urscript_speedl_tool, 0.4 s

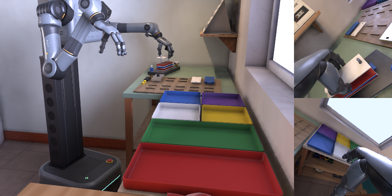R -154 156 1277, 0 100 0, 88 0 -48, 96, tips 17 -13 122, 29 106 123, 6 107 125, -18 107 121. L 128 281 2034, 4 100 3, -87 2 49, 51, tips 16 -11 124, 26 -79 125, 6 -79 125, -14 -43 56. Base. Camera 1198, 0 28 96, 100 0 0

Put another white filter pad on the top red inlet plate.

speedl(in_tool([0.000, 0.000, 0.000, 0.00, 0.00, 0.00]), a=5) # right
rq_move(0) # right
set_thumb([0.000, 0.000, 0.000]) # right
set_index([0.000, 0.000, 0.000]) # right
set_middle([0.000, 0.000, 0.000]) # right
set_ring([0.000, 0.000, 0.000]) # right
speedl(in_tool([0.008, 0.002, 0.080, -0.02, 0.00, 0.00]), a=5) # left
rq_move(158) # left
set_thumb([0.001, 0.010, 0.003]) # left
set_index([0.002, -0.005, 0.000]) # left
set_middle([0.000, -0.005, 0.000]) # left
set_ring([0.000, 0.000, 0.000]) # left
set_base([0.000, 0.000, 0.000])
